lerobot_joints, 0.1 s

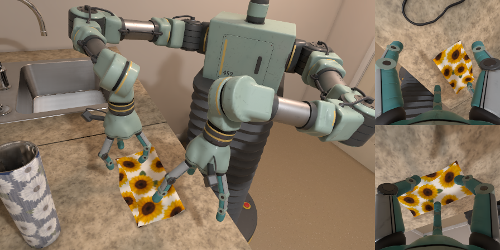R joints 102 41 -103 99 -113 100 42, 512 -223 68, 0 0 -100, -96 29 0, 76, tips 0 -46 146, 39 23 146, -40 23 146. L joints 90 14 -79 81 -131 104 -11, 586 -11 105, 19 -18 -96, 68 -68 26, 142, tips 0 80 147, 70 -40 147, -69 -40 147. Torso joints 369. Camera 947 63 547, -79 -22 -58, -33 94 10
{"right_j1.pos": 101.7, "right_j2.pos": 41.2, "right_j3.pos": -103.2, "right_j4.pos": 99.3, "right_j5.pos": -113.4, "right_j6.pos": 100.5, "right_j7.pos": 42.4, "right_grip.pos": 53, "right_thumb_x.pos": 0.0, "right_thumb_y.pos": -46.1, "right_thumb_z.pos": 146.3, "right_index_x.pos": 39.5, "right_index_y.pos": 22.9, "right_index_z.pos": 146.4, "right_middle_x.pos": -39.8, "right_middle_y.pos": 22.8, "right_middle_z.pos": 146.5, "left_j1.pos": 89.6, "left_j2.pos": 13.6, "left_j3.pos": -79.2, "left_j4.pos": 81.3, "left_j5.pos": -131.2, "left_j6.pos": 104.3, "left_j7.pos": -10.7, "left_grip.pos": 100, "left_thumb_x.pos": 0.0, "left_thumb_y.pos": 80.0, "left_thumb_z.pos": 146.8, "left_index_x.pos": 69.5, "left_index_y.pos": -40.3, "left_index_z.pos": 147.0, "left_middle_x.pos": -69.3, "left_middle_y.pos": -39.9, "left_middle_z.pos": 146.8, "t1.pos": 368.7}

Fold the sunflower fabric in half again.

{"right_j1.pos": 101.5, "right_j2.pos": 36.8, "right_j3.pos": -103.3, "right_j4.pos": 98.0, "right_j5.pos": -112.5, "right_j6.pos": 99.2, "right_j7.pos": 34.2, "right_grip.pos": 53, "right_thumb_x.pos": 0.0, "right_thumb_y.pos": -46.4, "right_thumb_z.pos": 146.3, "right_index_x.pos": 39.9, "right_index_y.pos": 23.2, "right_index_z.pos": 146.2, "right_middle_x.pos": -39.5, "right_middle_y.pos": 22.5, "right_middle_z.pos": 146.3, "left_j1.pos": 90.6, "left_j2.pos": 23.9, "left_j3.pos": -79.4, "left_j4.pos": 93.7, "left_j5.pos": -129.0, "left_j6.pos": 107.8, "left_j7.pos": -9.9, "left_grip.pos": 100, "left_thumb_x.pos": 0.0, "left_thumb_y.pos": 82.6, "left_thumb_z.pos": 146.9, "left_index_x.pos": 70.1, "left_index_y.pos": -40.7, "left_index_z.pos": 147.0, "left_middle_x.pos": -70.1, "left_middle_y.pos": -40.3, "left_middle_z.pos": 146.9, "t1.pos": 368.9}
